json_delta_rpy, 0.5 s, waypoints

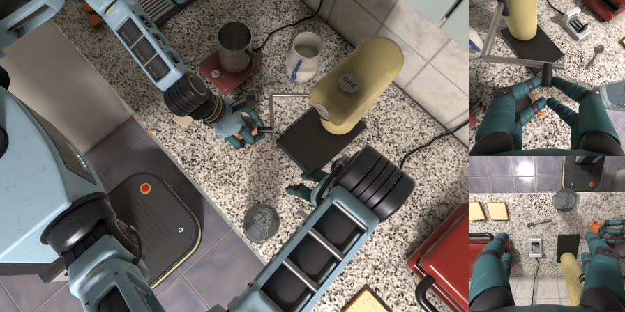R 390 -428 348, 0 0 -100, 0 100 0, 112, tips 19 -66 131, 19 66 131, -19 66 131, -19 -66 131. L 452 -194 140, 42 -49 -77, -63 -77 14, 11, tips 19 13 130, 19 -14 131, -19 -7 128, -19 7 128. Camera 220 -392 986, 18 21 -96, 74 -67 -1

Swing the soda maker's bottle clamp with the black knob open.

{"right": {"position": {"x": -0.2, "y": 0.0, "z": -0.1}, "rotation": {"roll": -0.1, "pitch": -0.1, "yaw": 0.0}}, "left": {"position": {"x": 21.8, "y": 59.4, "z": 1.6}, "rotation": {"roll": 16.9, "pitch": -6.2, "yaw": -16.4}, "grip": 0.00, "thumb": {"thumb_x": -0.1, "thumb_y": -4.0, "thumb_z": -1.2}, "index": {"index_x": 0.0, "index_y": 9.4, "index_z": -4.0}, "middle": {"middle_x": 0.0, "middle_y": 1.8, "middle_z": -1.4}, "ring": {"ring_x": 0.0, "ring_y": -1.3, "ring_z": -0.4}}}
